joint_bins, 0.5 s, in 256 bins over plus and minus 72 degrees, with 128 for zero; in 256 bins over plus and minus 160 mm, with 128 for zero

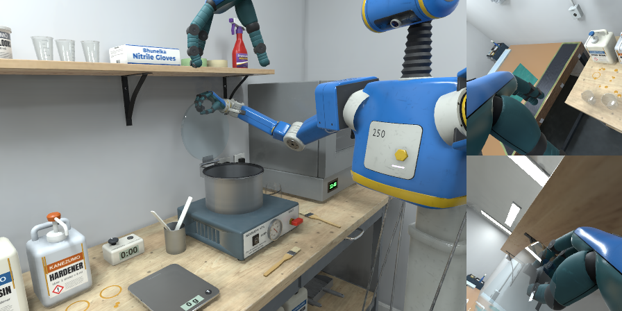R joints -7 63 52 71 138 -67 -61, 445 -650 482, 81 41 -42, 42 10 90, 17, tips 16 31 124, 26 65 125, 5 60 124. L joints 112 57 -68 86 86 -91 54, 604 99 598, 0 0 -100, -100 0 0, 96, tips 15 12 123, 21 -106 124, 4 -106 125. Torso joints 797. Base. Camera 795 573 549, -36 -91 -21, -93 38 -4

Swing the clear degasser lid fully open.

131 131 125 120 129 126 130 5 128 128 128 128 128 128 128 128 128 128 128 128 128 128 128 128 255 128 128 128 128 128 128 128 128 128 128 128 128 128
